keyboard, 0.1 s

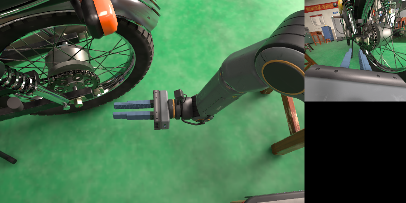R -138 715 270, -100 -2 -2, -3 30 95, 28. Camera 988, -3 92 39, 100 4 0

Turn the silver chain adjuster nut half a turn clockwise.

> a1 r1 w2 i1 q1
